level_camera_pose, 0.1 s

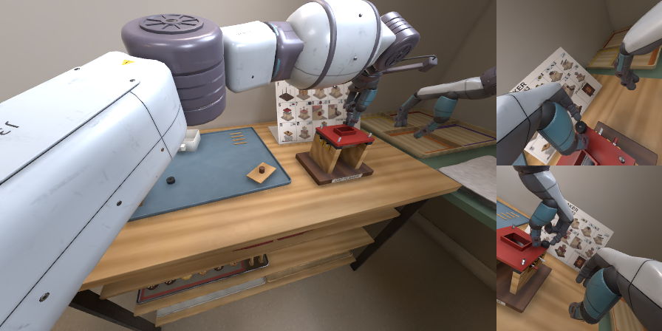R 530 239 501, -6 99 10, -22 -11 97, 45, tips 22 25 153, 29 90 155, 6 91 154. L 363 238 562, 0 100 0, -31 0 -95, 19, tips 21 -30 153, 23 -85 155, 9 -54 93. Camera 405, 0 62 78, 100 0 0
R633560375494599510478489597045t500500500i500500500m500500500 L591559390500600500469500405019t500500500i500500500m500500500

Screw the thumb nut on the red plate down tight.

Rt500499500 L591560390500600500469500405019m500500499
